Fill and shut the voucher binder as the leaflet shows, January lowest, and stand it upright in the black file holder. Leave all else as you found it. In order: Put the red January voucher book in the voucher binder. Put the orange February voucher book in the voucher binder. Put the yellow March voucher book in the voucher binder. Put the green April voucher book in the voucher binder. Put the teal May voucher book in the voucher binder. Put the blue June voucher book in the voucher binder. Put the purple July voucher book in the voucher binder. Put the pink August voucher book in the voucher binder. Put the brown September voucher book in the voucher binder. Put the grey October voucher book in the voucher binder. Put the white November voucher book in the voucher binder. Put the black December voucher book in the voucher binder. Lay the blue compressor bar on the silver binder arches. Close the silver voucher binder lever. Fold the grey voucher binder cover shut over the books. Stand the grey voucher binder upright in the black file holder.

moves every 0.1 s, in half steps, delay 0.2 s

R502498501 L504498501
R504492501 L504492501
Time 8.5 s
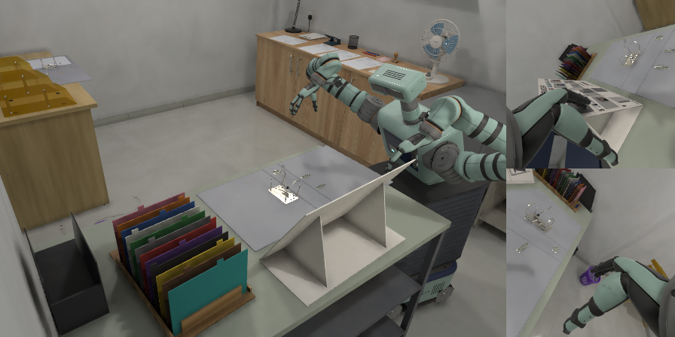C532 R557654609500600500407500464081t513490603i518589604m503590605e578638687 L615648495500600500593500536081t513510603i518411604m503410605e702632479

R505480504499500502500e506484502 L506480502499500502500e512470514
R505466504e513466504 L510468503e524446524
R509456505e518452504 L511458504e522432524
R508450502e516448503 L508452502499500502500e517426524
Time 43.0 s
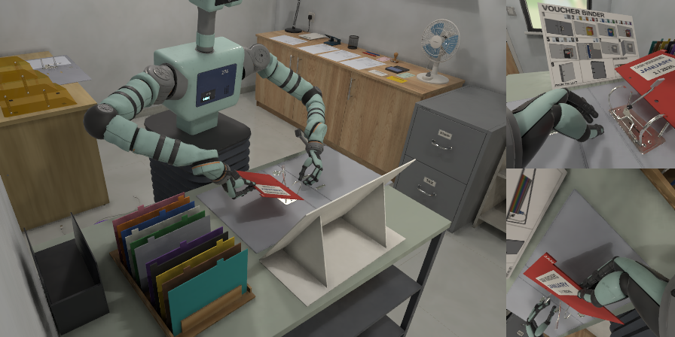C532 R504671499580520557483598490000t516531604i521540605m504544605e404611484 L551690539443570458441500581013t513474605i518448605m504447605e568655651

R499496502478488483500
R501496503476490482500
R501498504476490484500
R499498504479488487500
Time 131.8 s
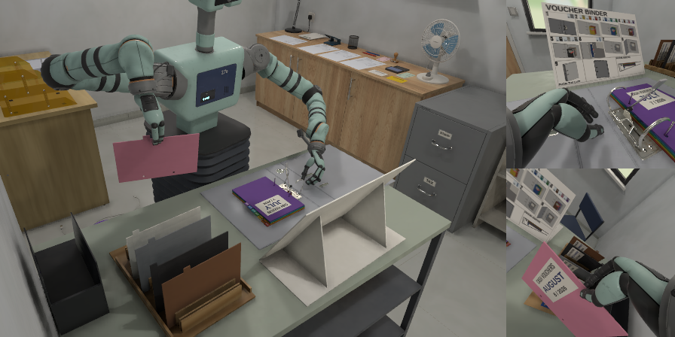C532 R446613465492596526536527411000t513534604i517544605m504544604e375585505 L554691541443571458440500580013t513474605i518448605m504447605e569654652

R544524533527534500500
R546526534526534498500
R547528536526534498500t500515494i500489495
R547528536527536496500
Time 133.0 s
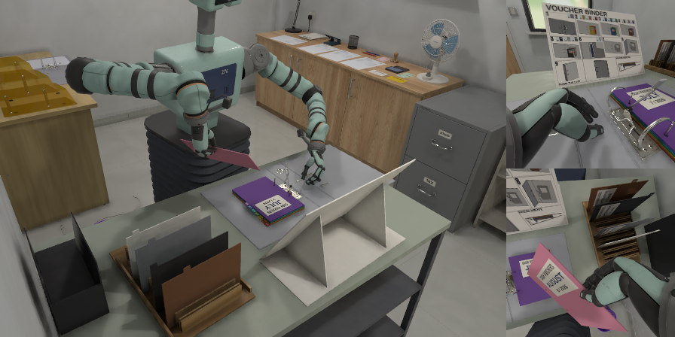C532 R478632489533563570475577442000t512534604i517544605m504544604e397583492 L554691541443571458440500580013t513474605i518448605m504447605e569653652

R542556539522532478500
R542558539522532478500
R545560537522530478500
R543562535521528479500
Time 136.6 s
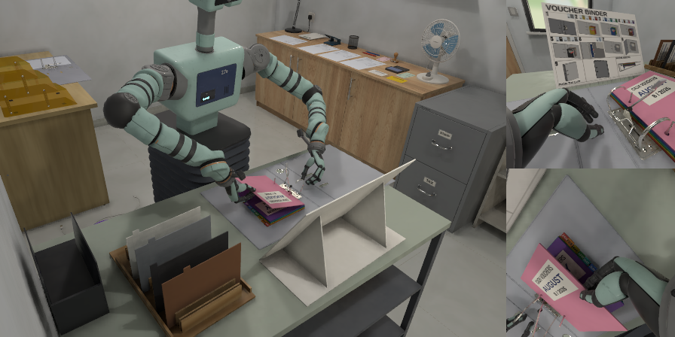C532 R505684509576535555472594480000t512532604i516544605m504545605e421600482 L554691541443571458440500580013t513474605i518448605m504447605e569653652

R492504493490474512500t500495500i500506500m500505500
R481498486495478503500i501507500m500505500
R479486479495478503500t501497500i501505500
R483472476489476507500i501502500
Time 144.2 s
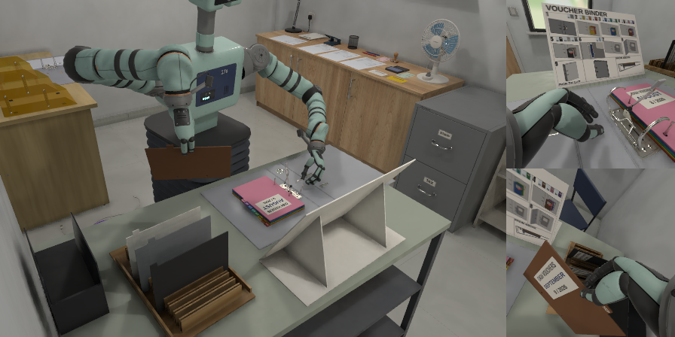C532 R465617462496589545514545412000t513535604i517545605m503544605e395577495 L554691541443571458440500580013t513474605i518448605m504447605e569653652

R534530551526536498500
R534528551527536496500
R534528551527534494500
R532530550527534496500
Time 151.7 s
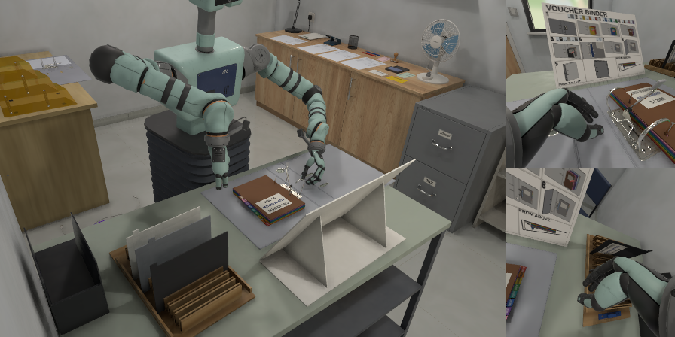C532 R483649474501593537504537407014t513526604i518552606m503553605e411575491 L554691541443571458440500580013t513474605i518448605m504447605e569653652

R450486427478466495500
R451498430481464494500
R452506432482464492500
R452508432480464491500
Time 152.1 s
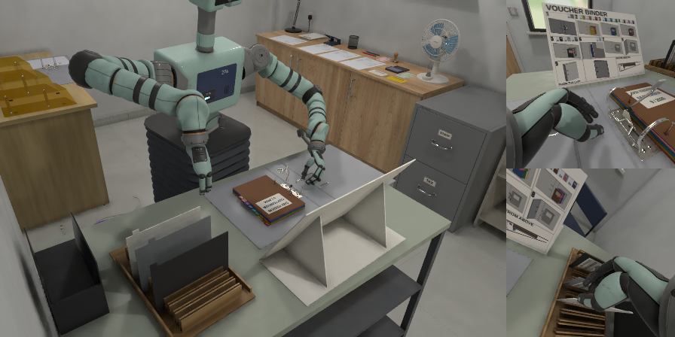C532 R472643457495598521528521406014t513526604i518552606m503553605e397579493 L554691541443571458440500580013t513474605i518448605m504447605e569653652

R454510435480464491500
R459520445483470493500
R468532456487476494500
R483538476492486498500
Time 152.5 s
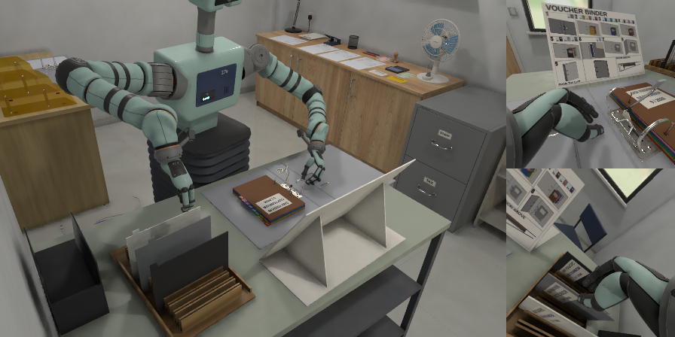C532 R461646441497600506554506416014t513526604i518552606m503553605e387585496 L554691541443571458440500580013t513474605i518448605m504447605e569653652

R494538494496496499500
R499522502
R501504504
R501498504
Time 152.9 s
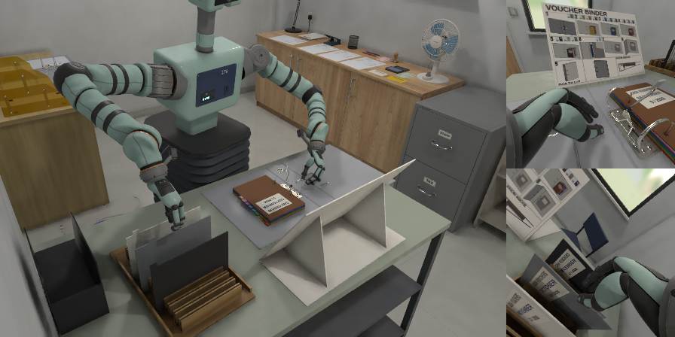C532 R457654434499600500563500422014t513526604i518552606m503553605e387587495 L554691541443571458440500580013t513474605i518448605m504447605e569653652

hold
hold
R499510502t500503500i500496500m500497500
R497524501t500505500i500494500m500495500
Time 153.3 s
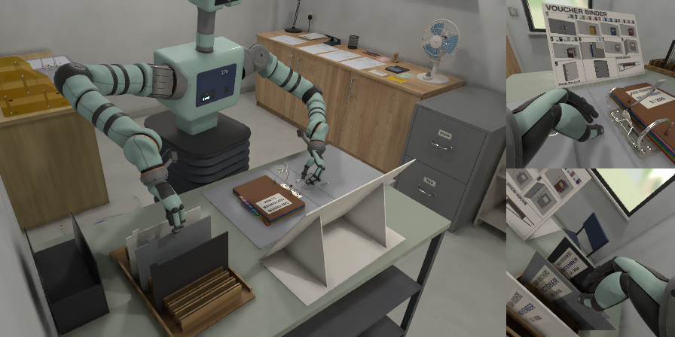C532 R457655434500600499563500422014t513526604i518552606m503553605e387588495 L554691541443571458440500580013t513474605i518448605m504447605e569653652

R497522501i500494500m500495500
R499512502500498500500t500504500i500493500m500494500
R499504502t500504500i500494499m500494500
Rt500504500m500494500
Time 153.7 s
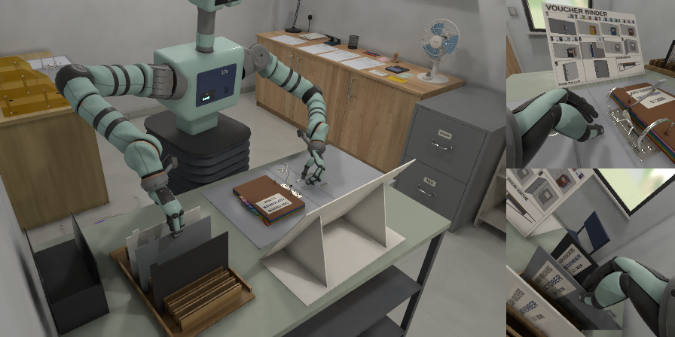C532 R457660434500600500563500422006t513530604i518547606m503549605e388588494 L554691541443571458440500580013t513474605i518448605m504447605e569653652

Rt500501499m500499499
Rt501508497i499494498m500499498
Rt501515494i498490496m500497497
R499492504t502519492i498487494m501495497
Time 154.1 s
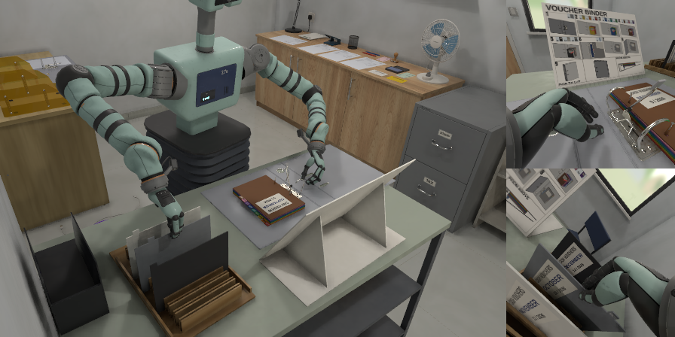C532 R457661434500600500564500423000t513531605i518544606m503544605e388588494 L554691541443571458440500580013t513474605i518448605m504447605e569653652

R499470504t502517493
R501442504i500487494
R501414504t503517493
R499398504
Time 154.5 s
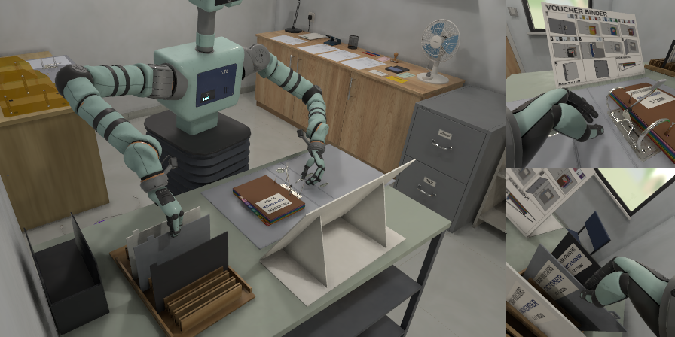C532 R457658434500600500564500423000t512533604i515543605m504544604e387588495 L554691541443571458440500580013t513474605i518448605m504447605e569654652

R499390502
R501390503
R501390503
R501392504502502501500e515476500
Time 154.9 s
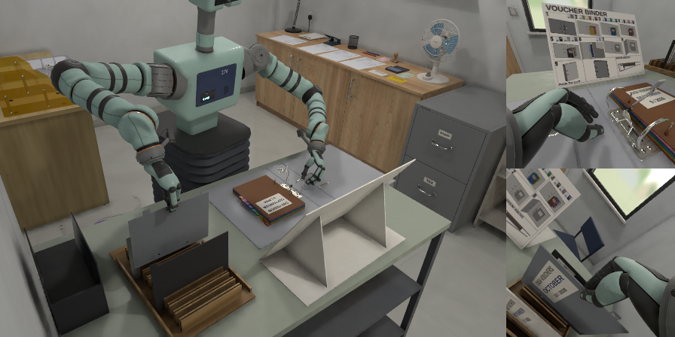C532 R457638434500600499564500423000t512533604i514543605m504543604e384586498 L554691541443571458440500580013t513474605i518448605m504447605e569653652

R501404517507508504500
R502424534513514506500
R505462550518524510500
R506496561523530514500
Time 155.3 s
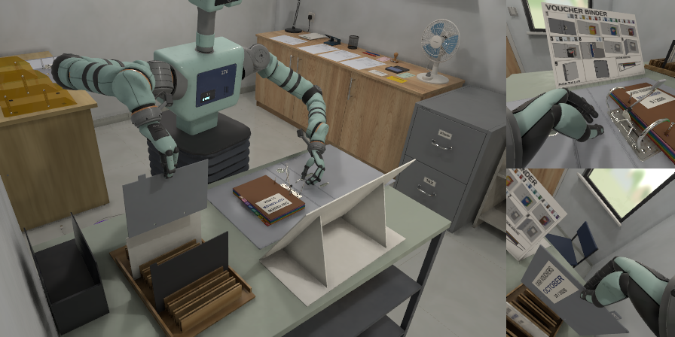C532 R457615435499600502562502421000t512533604i514543605m504543604e385582498 L554691541443571458440500580013t513474605i518448605m504447605e569654652

R504510566527532515500i502486494
R504512566529532514500
R506514567529532514500
R511514564528532511500i500488495m499496499
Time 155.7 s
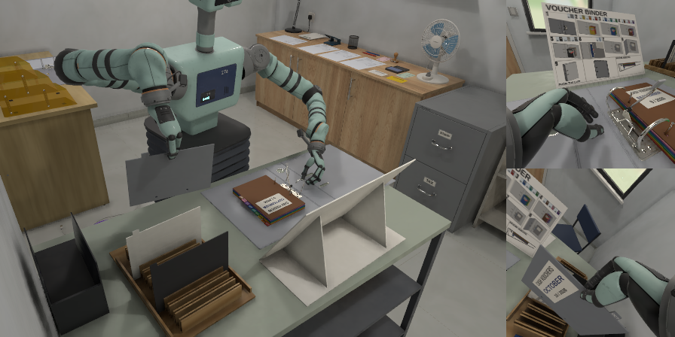C532 R457612448493598519543520412000t512533604i515543605m504543604e388579498 L554691541443571458440500580013t513474605i518448605m504447605e569654652

R520520561529534507500
R529526555528536503500
R535528549527536500500
R537530548528534498500
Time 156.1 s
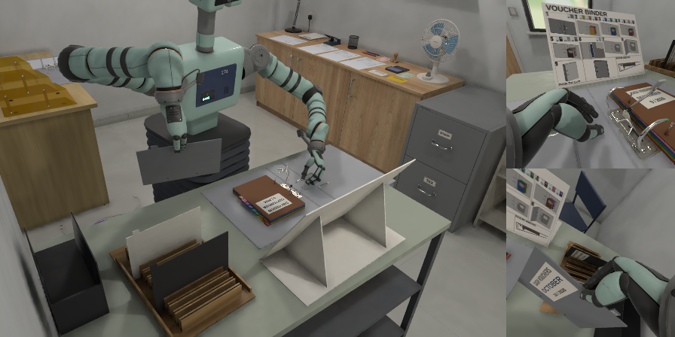C532 R460616462493591541519542411000t512533604i516543605m503544605e391577497 L554691541443571458440500580013t513474605i518448605m504447605e569654652

R539530548527534496500
R539530548527536496500
R537530548527536496500e523492495
R537530548525534495500
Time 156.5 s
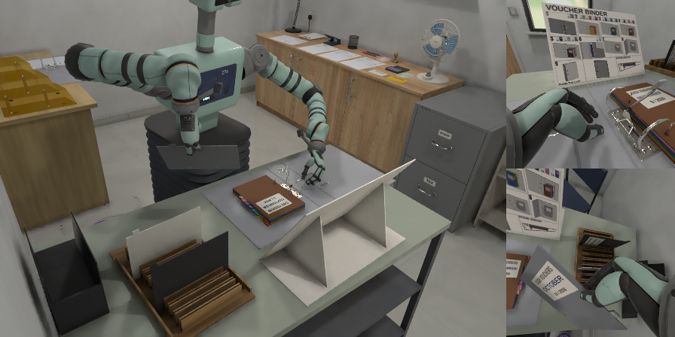C532 R469623473508580559496559420000t512533604i516543605m503544605e396575495 L554691541443571458440500580013t513474605i518448605m504447605e569654652

R539530548525534493500
R539534548527536494500
R538540546526534490500
R538548546524532485500
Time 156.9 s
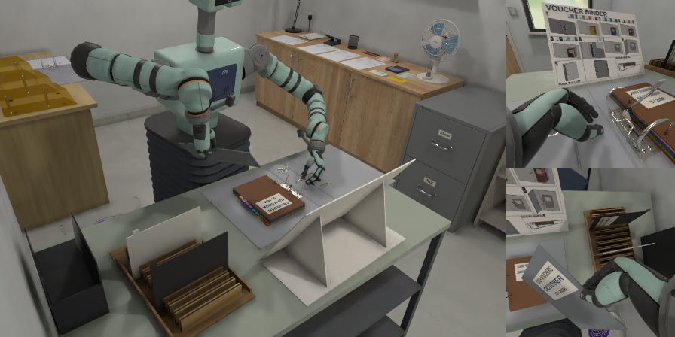C532 R479630484527567569478574436000t512533604i516543605m503544605e401574494 L554691541443571458440500580013t513474605i518448605m504447605e569654652

R538554546525532481500
R537558543524532478500
R537560543522532478500
R539560544521532479500
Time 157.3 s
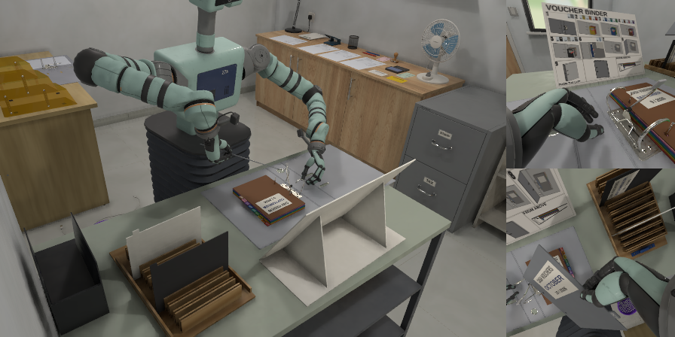C532 R488640494551549571473587459000t512533604i516543605m503544605e402578492 L554691541443571458440500580013t513474605i518448605m504447605e569654652

R537562543521530479500t503518492i500487494m501497498
R534564538518526483500
R526562529510516488500t502518492i499488495
R517556520504508493500i497494497m500495497
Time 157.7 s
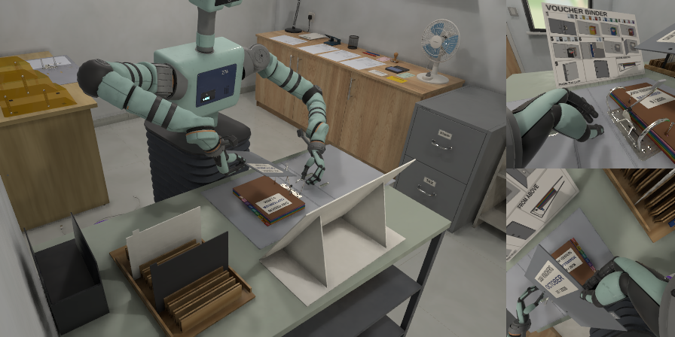C532 R498654503573529563479596481000t512533604i517542605m503544605e405584488 L554691541443571458440500580013t513474605i518448605m504447605e569654652

R512548514
R508538509t503517492i499489495
R503522505
R501506503
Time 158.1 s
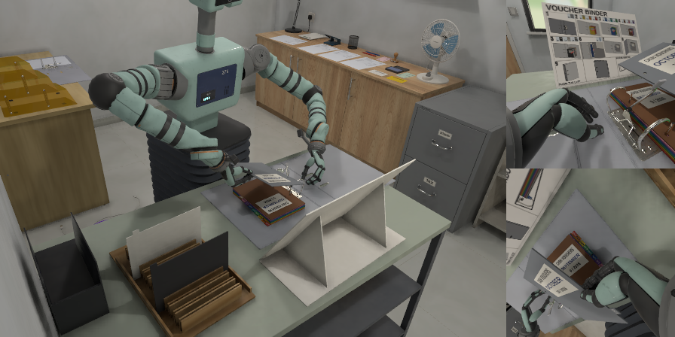C532 R503667508579521558483598488000t512534604i518543606m503545605e412591485 L554691541443571458440500580013t513474605i518448605m504447605e569654652

hold
Rt503517493i500487495m501496499
hold
hold
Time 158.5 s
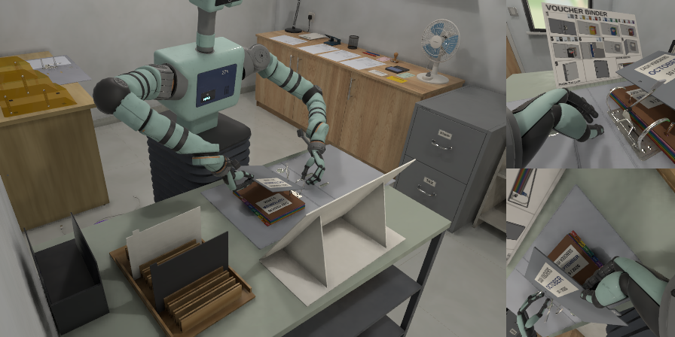C532 R504670508579521558483598488000t512533603i517543605m503545605e414592484 L554691541443571458440500580013t513474605i518448605m504447605e569654652

Ri496494497m500494497
Rt504519492i496498499m500493497
hold
R499500504503502503500t505519492i498493497m501495498
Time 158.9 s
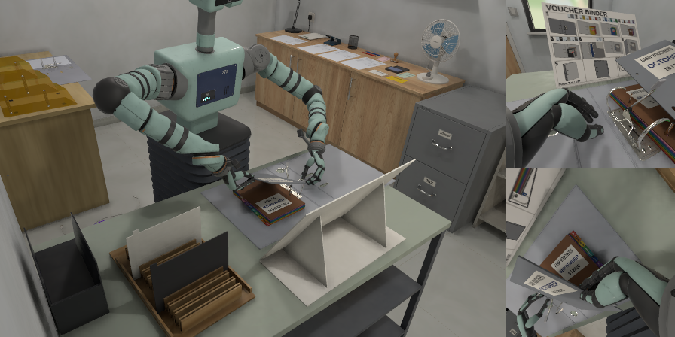C532 R504670508579521558483598487000t511532604i521539605m503546606e414592484 L554691541443571458440500580013t513474605i518448605m504447605e569654652

R501502504505504506500i498490496e503506497
R503502503506506506500
R503504503506506506500
R503504503506506506500
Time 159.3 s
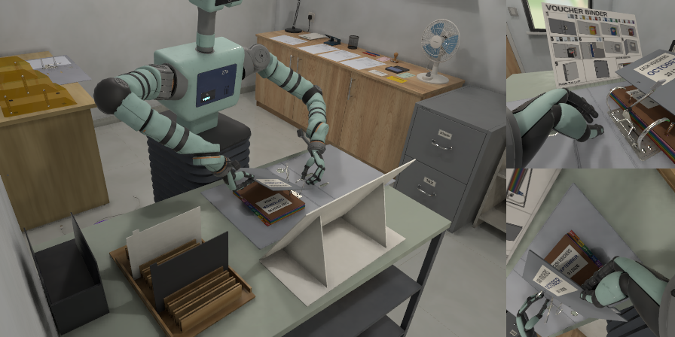C532 R504670508579522557480598490000t512533604i518542605m504545605e415593484 L554691541443571458440500580013t513474605i518448605m504447605e569654652

R501502503506504506500i500489495m500495497
hold
hold
Rt506519492i499492497m500495498
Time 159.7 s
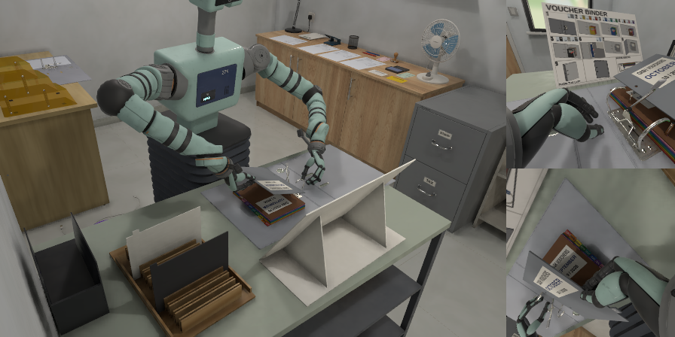C532 R505672508580523555475597496000t511533604i517541605m504544605e417593483 L554691541443571458440500580013t513474605i518448605m504447605e569654652

hold
hold
hold
hold
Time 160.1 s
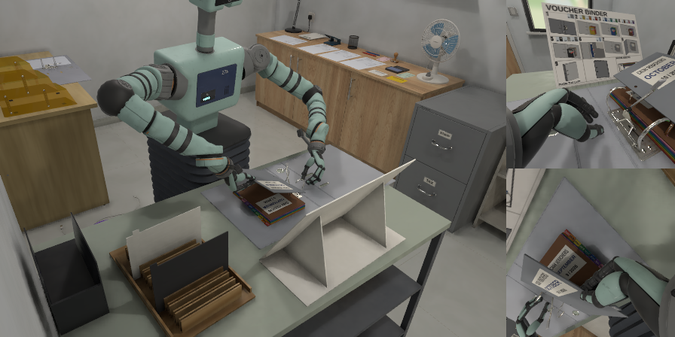C532 R505672508580523555475597496000t511532604i518541605m504545605e417593483 L554691541443571458440500580013t513474605i518448605m504447605e569654652

R497494501505502497500
R498494499509502497500
R503504503508502496500e493530496
R506516506
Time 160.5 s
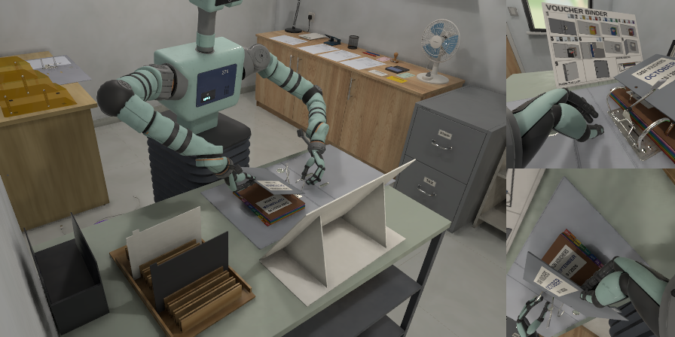C532 R505672509581522555475597498000t512533604i517541605m503544605e416594483 L554691541443571458440500580013t513474605i518448605m504447605e569654652

R503516505503500499500
R500510506
R499506504
R501502498
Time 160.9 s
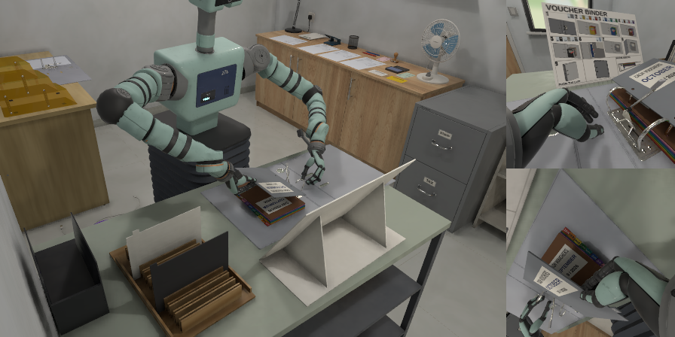C532 R506674509581518555477597502000t512533604i517541605m503544605e416599483 L554691541443571458440500580013t513474605i518448605m504447605e569654652

R500504500
R496508505
R497506501
R501502498t507519492
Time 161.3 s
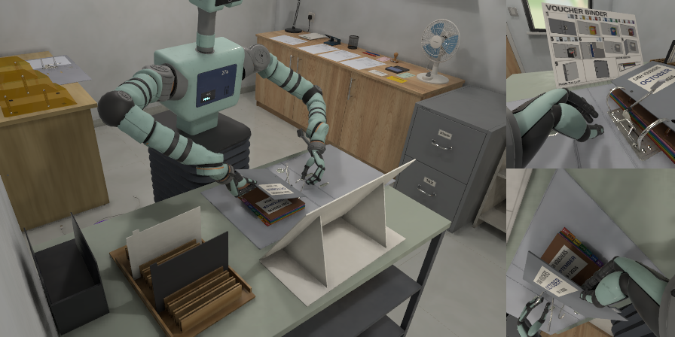C532 R506676509581518555477597502000t512533604i517541605m503544605e416601482 L554691541443571458440500580013t513474605i518448605m504447605e569654652

R500500500
R497502503
R498506506496500505500
R501508504494500506500
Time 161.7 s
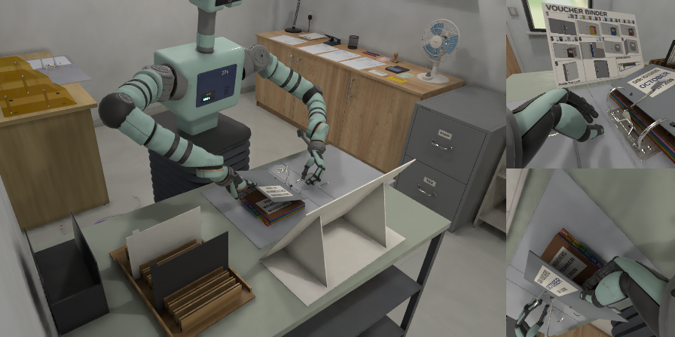C532 R506678509581518555477597502000t512533604i517542605m503544605e416602482 L554691541443571458440500580013t513474605i518448605m504447605e569654652

R501504503496500505500
hold
hold
R501504504491500508500t504515494i500493497m500497498
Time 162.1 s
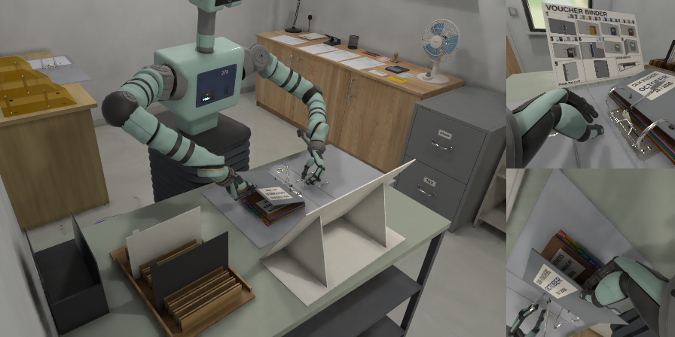C532 R506680509581522555474596499000t513533604i517542605m504544605e419600482 L554691541443571458440500580013t513474605i518448605m504447605e569654652

R501510504482498515500t501505498i500498499m500499499e543470503
R501514503478490516500t500499500i500501500m500501500e557466506
R500516500472482514500t500498500m500501500e562462509
R501512498471472512500i500503501m500502500e552480508
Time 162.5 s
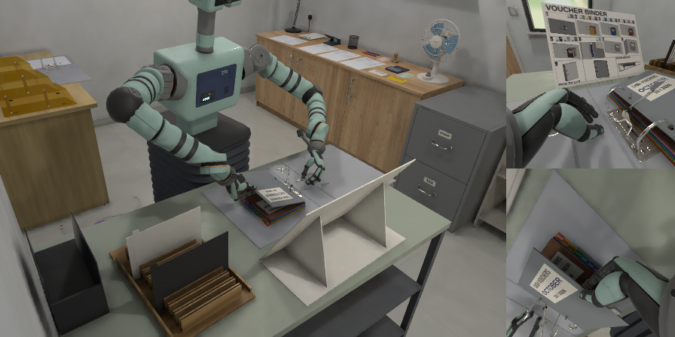C532 R506681509579530553468595493000t513533604i518542605m503544605e423597482 L554691541443571458440500580013t513474605i518448605m504447605e569653652

R501506496477464507500t501498500i500504501m500503500e538494506
R492506493486468504500t501495500i499508500m500506500
R483496486494476500500t501493500i500513499m500506500
R478488484495480503500t500496500
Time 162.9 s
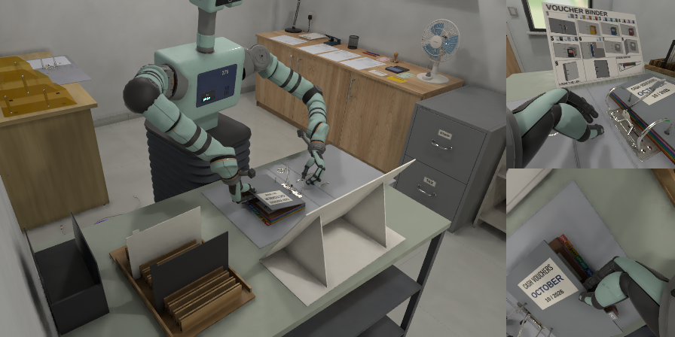C532 R505685508562548562466588466004t512529604i518544606m503547605e433592484 L554691541443571458440500580013t513474605i518448605m504447605e569653652

R479478481490478505500t500499500i501506499
R485462482482476511500t500502500i501500500
R490450486475474513500i500498500
R491444489470472514500
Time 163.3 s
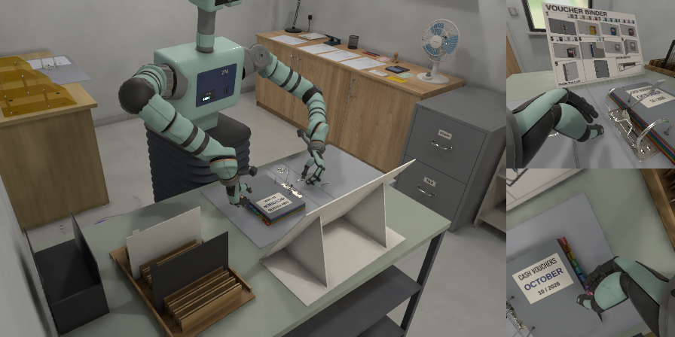C532 R501684505551552568470585457017t513524604i518555605m503552605e430591484 L554691541443571458440500580013t513474605i518448605m504447605e569654652

R492444487470472516500
R488444486472474516500e506464514
R485444481472474514500e494472511
R474442469471470512500
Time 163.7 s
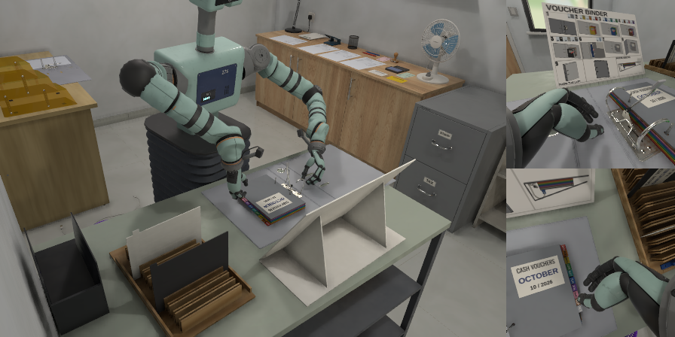C532 R498673501531571564473571435014t513526604i518553605m503552605e431580487 L554691541443571458440500580013t513474605i518448605m504447605e569654652

R460440456472468508500
R450442446475470505500e432494503
R443444442478472503500e422506502
R438448436478472503500
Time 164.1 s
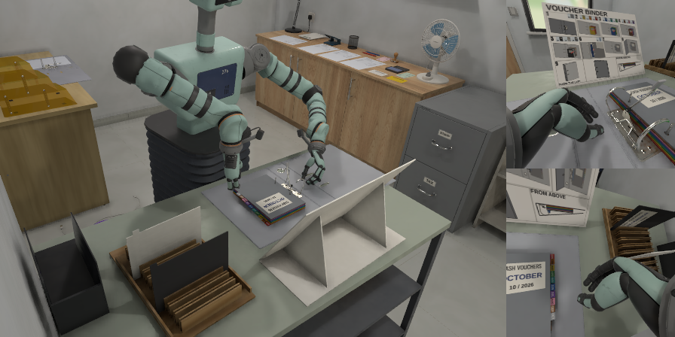C532 R492661493512585551484553417014t513526604i518553605m503552605e425573490 L554691541443571458440500580013t513474605i518448605m504447605e569653652

R438448436479472502500
R440450437479472502500
R438456436477470499500
R438470436478466497500
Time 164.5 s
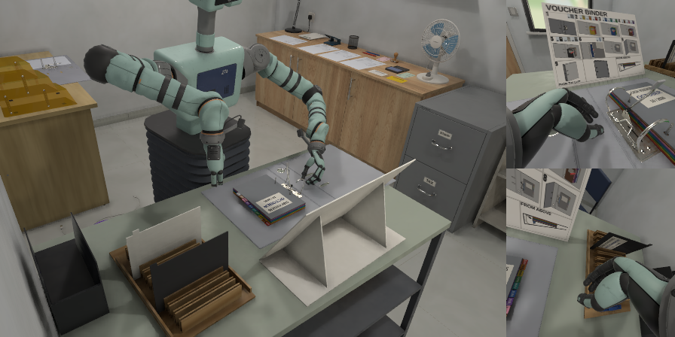C532 R479650479501593538503538408014t513526604i518553605m503552605e407575492 L554691541443571458440500580013t513474605i518448605m504447605e569653652

R440484437478464495500
R442498439479464493500
R445506443481464494500
R445510443481464494500
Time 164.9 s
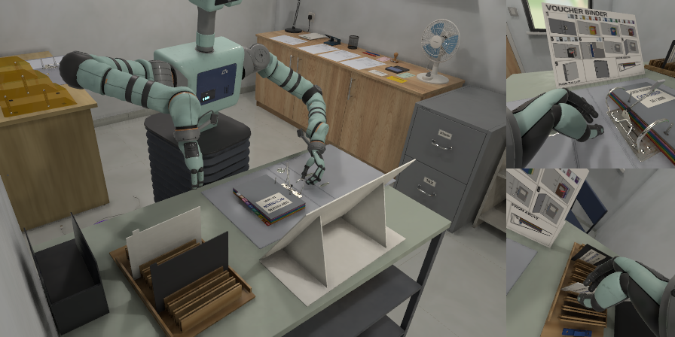C532 R466644463496598522528522406014t513526604i518553605m503552605e390581496 L554691541443571458440500580013t513474605i518448605m504447605e569653652

R446512445480464491500
R452520453483470493500
R462532463487476496500
R479538479490486497500
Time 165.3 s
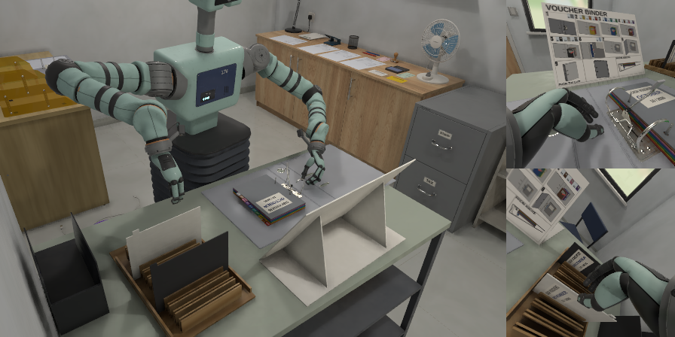C532 R452647448498600505556505417014t513526604i518553605m503552605e376589503 L554691541443571458440500580013t513474605i518448605m504447605e569653652

R495536496
R501522503
R501506503500500500500
R499498504
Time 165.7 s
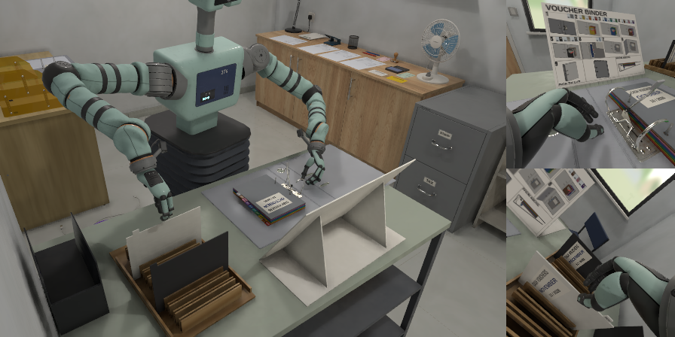C532 R449655444500600500563500422014t513526604i518553605m503552605e376589503 L554691541443571458440500580013t513474605i518448605m504447605e569653652

hold
hold
hold
R500508500t500502500i500498500m500498500
